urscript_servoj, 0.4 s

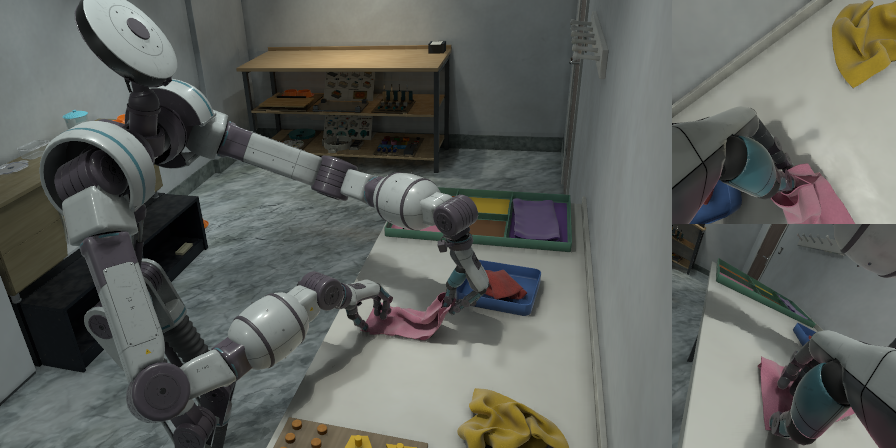R joints 40 33 -53 111 34 -45 8, 589 47 29, 18 21 -96, 62 74 28, 36, tips 21 30 153, 30 86 155, 6 86 155. L joints 76 16 -61 65 51 -88 34, 806 34 97, -47 6 -88, -88 9 47, 0, tips 23 -50 154, 31 -66 156, 6 -61 155. Torso joints 530. Base. Camera 842 -1306 1024, -21 87 -45, 98 20 -7
servoj([0.6953, 0.5826, -0.9170, 1.9452, 0.5879, -0.7925, 0.1361]) # right
rq_move(179) # right
set_thumb([0.021, 0.030, 0.153]) # right
set_index([0.030, 0.086, 0.155]) # right
set_middle([0.006, 0.086, 0.155]) # right
servoj([1.3296, 0.2807, -1.0571, 1.1309, 0.8892, -1.5304, 0.5885]) # left
rq_move(255) # left
set_thumb([0.023, -0.050, 0.154]) # left
set_index([0.031, -0.066, 0.156]) # left
set_middle([0.006, -0.061, 0.155]) # left
set_torso([0.530])
set_base([0.000, 0.000, 0.0000])

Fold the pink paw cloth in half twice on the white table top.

servoj([0.6862, 0.5882, -0.9160, 1.9539, 0.5824, -0.7911, 0.1387]) # right
set_middle([0.006, 0.086, 0.154]) # right
servoj([1.3300, 0.2802, -1.0572, 1.1301, 0.8893, -1.5307, 0.5881]) # left
set_thumb([0.026, -0.085, 0.139]) # left
set_index([0.028, -0.041, 0.145]) # left
set_middle([0.007, -0.051, 0.149]) # left
set_base([0.000, 0.000, -0.0003])
